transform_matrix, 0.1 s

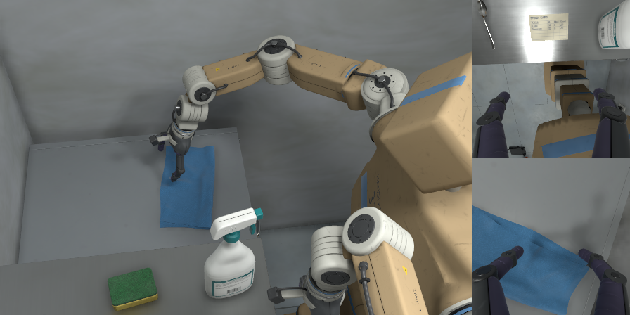R 497 -491 776, 31 -6 -95, 27 -95 15, 86, tips 0 -51 146, 0 51 147. L 272 148 1108, 0 0 -100, 0 -100 0, 126, tips 0 75 146, 0 -74 147. Camera 489 524 2074, -11 -61 -78, -99 14 3
right matrix: 0.911 0.274 0.308 0.497 0.307 -0.950 -0.062 -0.491 0.276 0.151 -0.949 0.776; gripper: 0.086; thumb: 0.000 -0.051 0.146; index: 0.000 0.051 0.147
left matrix: 1.000 -0.001 -0.002 0.272 -0.001 -1.000 0.002 0.148 -0.002 -0.002 -1.000 1.108; gripper: 0.126; thumb: 0.000 0.075 0.146; index: 0.000 -0.074 0.147

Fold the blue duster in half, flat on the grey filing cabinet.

right matrix: 0.922 0.186 0.339 0.503 0.197 -0.980 0.001 -0.456 0.332 0.066 -0.941 0.765; thumb: 0.000 -0.052 0.146; index: 0.000 0.051 0.146
left matrix: 1.000 0.000 -0.001 0.272 0.000 -1.000 0.001 0.148 -0.001 -0.001 -1.000 1.108
